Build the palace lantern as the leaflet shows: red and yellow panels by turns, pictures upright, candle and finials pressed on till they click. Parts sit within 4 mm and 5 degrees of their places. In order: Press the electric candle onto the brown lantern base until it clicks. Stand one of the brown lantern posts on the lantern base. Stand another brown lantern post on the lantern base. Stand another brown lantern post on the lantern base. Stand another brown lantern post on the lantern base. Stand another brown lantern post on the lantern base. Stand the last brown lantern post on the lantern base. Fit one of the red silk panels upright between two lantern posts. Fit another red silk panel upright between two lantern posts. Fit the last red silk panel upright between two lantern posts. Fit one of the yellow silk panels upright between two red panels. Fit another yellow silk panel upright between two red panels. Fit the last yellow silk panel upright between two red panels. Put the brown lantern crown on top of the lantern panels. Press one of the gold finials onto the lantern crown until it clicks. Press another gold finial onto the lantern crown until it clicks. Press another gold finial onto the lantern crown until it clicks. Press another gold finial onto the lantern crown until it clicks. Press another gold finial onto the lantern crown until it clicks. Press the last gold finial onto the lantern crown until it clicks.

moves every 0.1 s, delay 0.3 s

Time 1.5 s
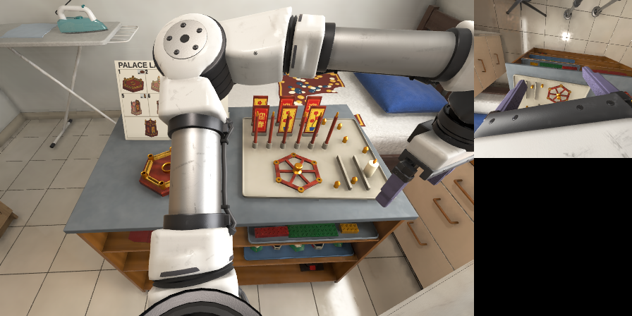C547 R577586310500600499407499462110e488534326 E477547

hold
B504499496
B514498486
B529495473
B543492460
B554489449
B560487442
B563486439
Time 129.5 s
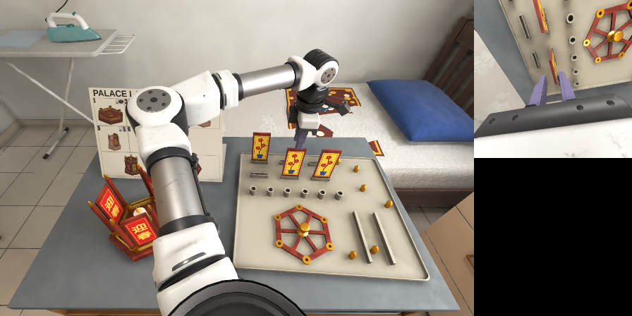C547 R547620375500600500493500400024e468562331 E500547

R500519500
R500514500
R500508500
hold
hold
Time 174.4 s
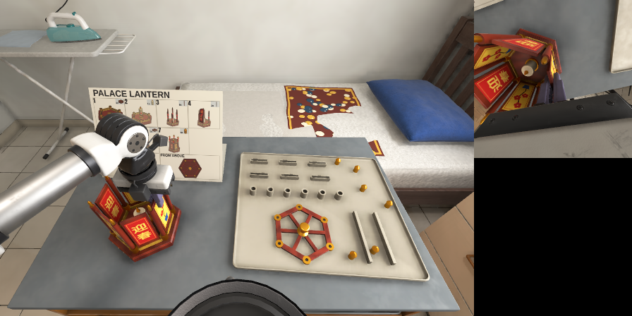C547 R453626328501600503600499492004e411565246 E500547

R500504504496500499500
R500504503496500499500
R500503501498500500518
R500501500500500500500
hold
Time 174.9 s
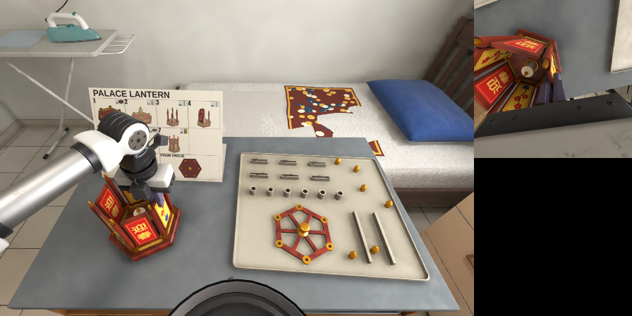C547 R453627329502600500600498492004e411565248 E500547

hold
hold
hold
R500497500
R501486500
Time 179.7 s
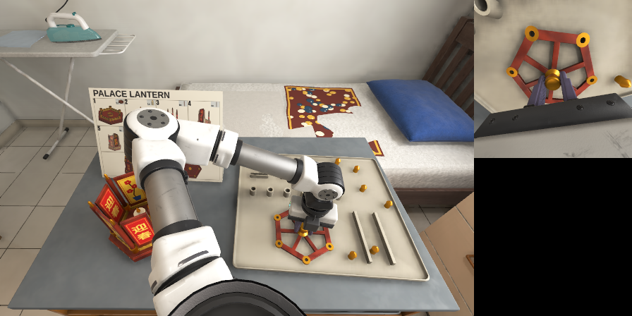C547 R548657324500600500597500475027e462571330 E500547

R498472500
R492458500
R485451500
R476450501
R469454501
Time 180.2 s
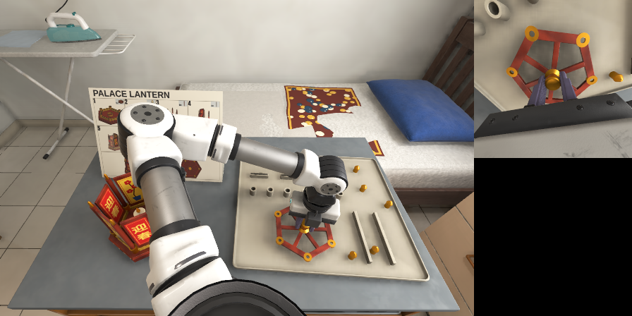C547 R548650324500600500597500475027e461568329 E500547

R466462502
R469472501e470490473
R480485501
hold
hold
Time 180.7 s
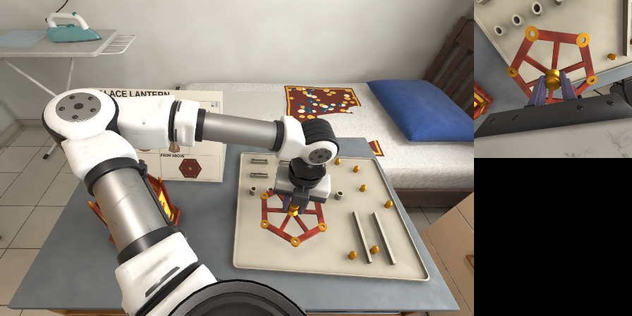C547 R534628325500600500597500475027e447555317 E500547

R501500500
hold
hold
R485491501
R470482502
R455476502
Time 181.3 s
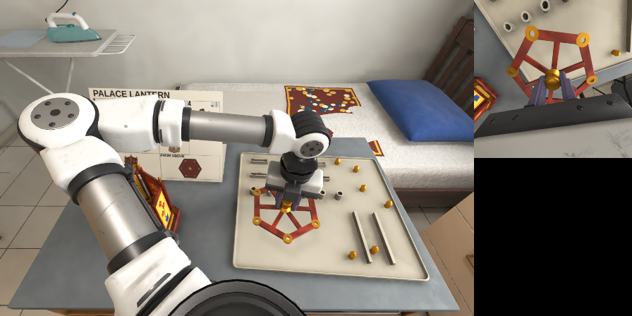C547 R531625325500600500597500475027e442554313 E500547

R449476502
R445477502
R444479502e469506448
R443482502
R443484503
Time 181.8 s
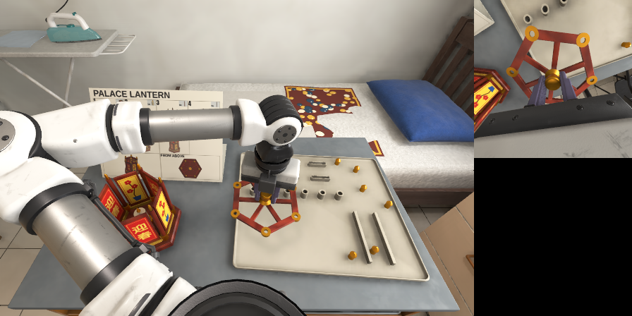C547 R516617326501600500597499475027e430552298 E500547

R442484503
R442484503500501501500
R442484503
R442485503
R442485503e498492463
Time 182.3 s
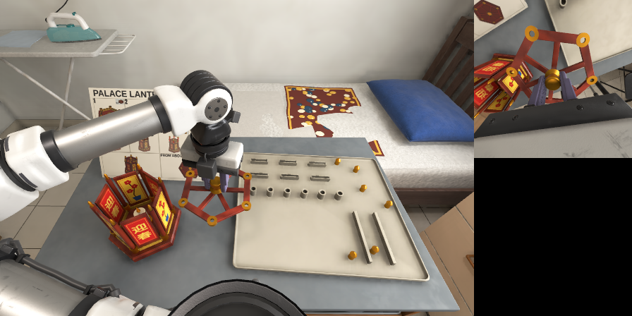C547 R487607328501600500597499475027e416556271 E500547

R442486503e501487467
R442488503
R444494502
R451505502
R462516502499500501500
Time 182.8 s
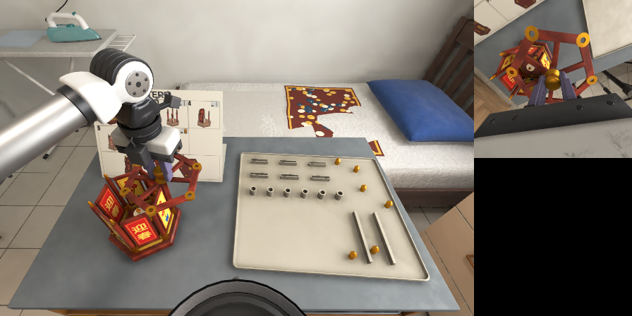C547 R458600330500600500597500474027e413555252 E500547

R478523502
R492524501
R499517500
hold
hold
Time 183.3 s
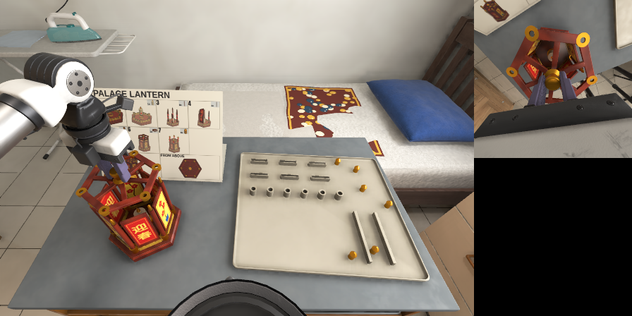C547 R436604331500600500597500474027e412560245 E500547

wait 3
R500500500
hold
hold
R500503500
R500506500
R500508500
R500508500
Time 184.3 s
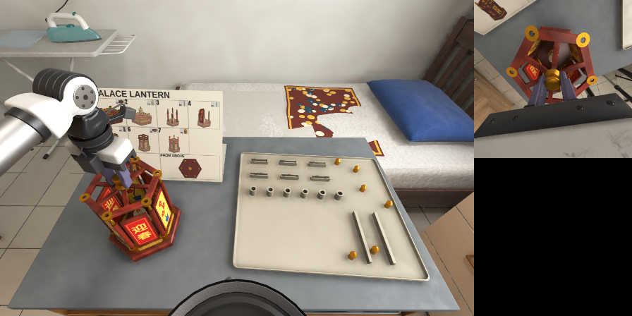C547 R436608331500600500597500474027e412562245 E500547

R500509500
R500509500
R500510500
R500510500
R500507500
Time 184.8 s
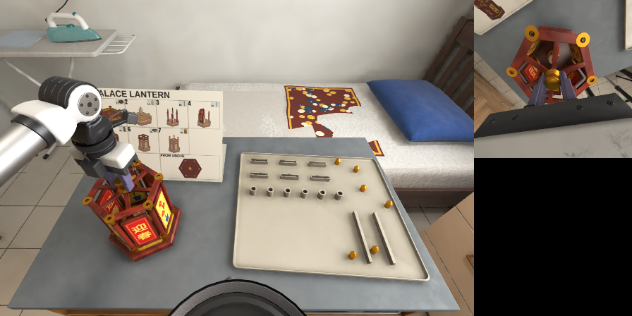C547 R436611331500600500597500474027e412564244 E500547

hold
hold
R500500500500500500516
hold
hold
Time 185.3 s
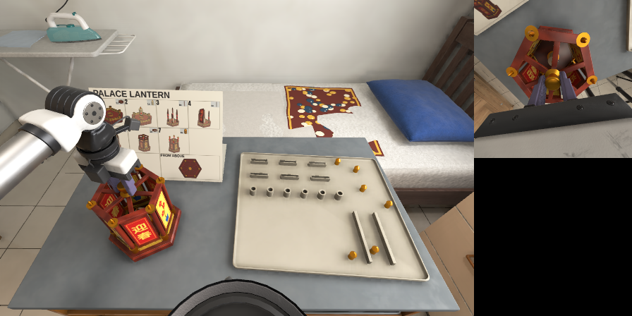C547 R436615331500600500597500474027e411565244 E500547

hold
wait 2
R500493500
R500481500
R502469500
R506464499
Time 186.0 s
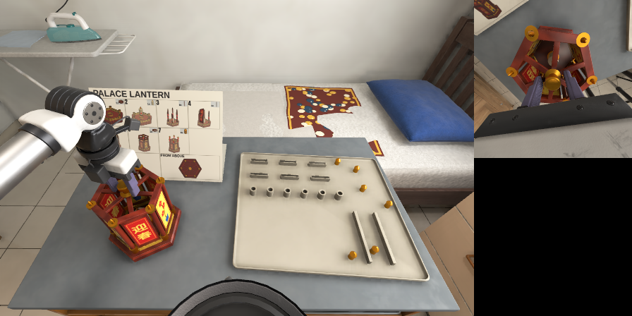C547 R436615331500600500597500474043e411565244 E500547

R517470497500501500490
R532482495500503500500
R545496493500505500500
R552506492500506500500
R554512492500506500500
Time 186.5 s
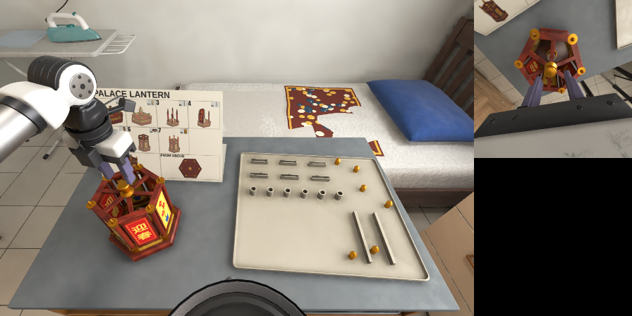C547 R439602330500600500596500474043e413558245 E500547

R554515492500507499500
R554516492500508499500
R554517492500509499500
R555517492500510500500
R554516492500511500500e507501542
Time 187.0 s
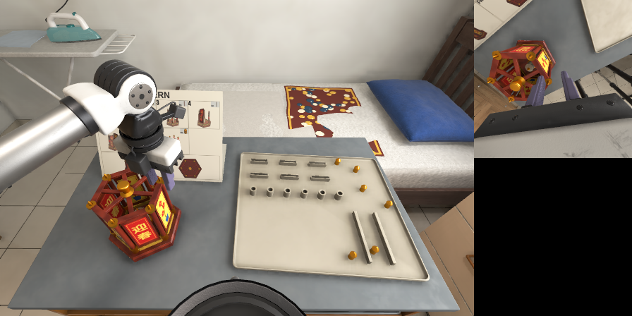C547 R461603327499600500594501465033e413556252 E500547

R554516492500511499500
R555516492500511499500
R555516492500511499500
R555516492500511500500
R554516492500511499500
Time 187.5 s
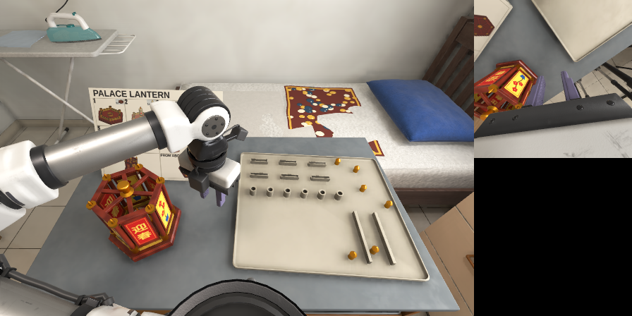C547 R491613322499600500585501448033e416555271 E500547

R554516491500511499500
R555516492500511499500
R555516492500511500500
R555516492500511500500
R554516491500510499500e554506545
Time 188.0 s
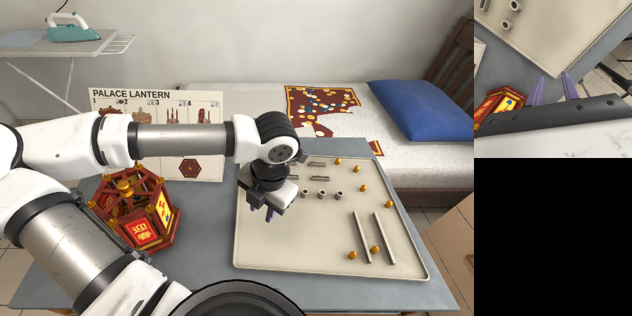C547 R518621317500600500574500433033e430553299 E500547

R554515491501509499500e556511541
R555515491501508499500e559511536
R555516492500508499500e561510530
R554518492500507499500
R551521492500506499500
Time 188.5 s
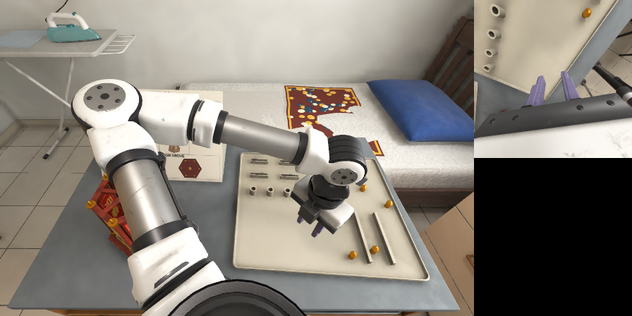C547 R546629313499600500561500420033e458555324 E500547

R547526492500504499500
R536530494500503500500
R521531497
R508525500
R502513500
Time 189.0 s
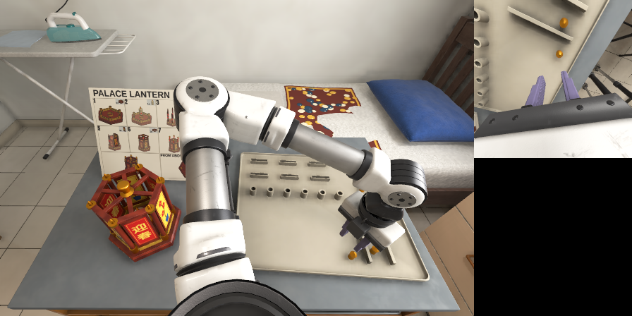C547 R572639308500600500551500414033e488561336 E500547

R501504501
R500500500
hold
hold
hold
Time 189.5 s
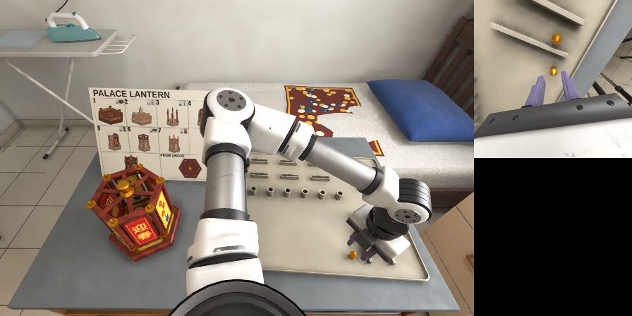C547 R578649307499600500550500413033e496566338 E500547

hold
R499512499
R498523498
R499527499
R500521500
R500511500
R500504499
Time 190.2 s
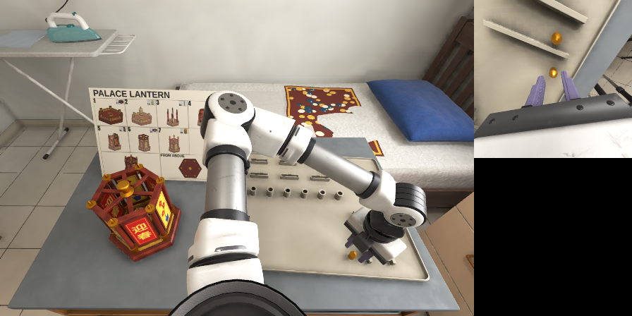C547 R577654307499600500550500413033e496569338 E500547

hold
R500500500500500499468
hold
hold
hold
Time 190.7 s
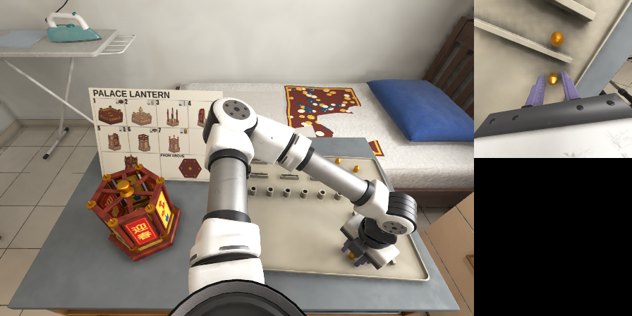C547 R577659307500600500550500413033e497572339 E500547

hold
hold
R500498500
R497486500
R492473500
R478465502
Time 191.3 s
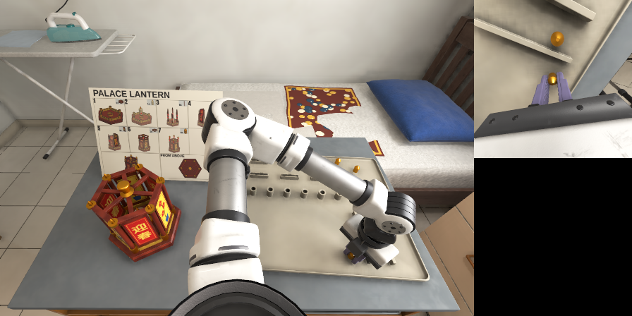C547 R577659307500600500550500413017e497572339 E500547

R463464503
R451468505500500501500
R447474505
R450480505
R458485504e451492478
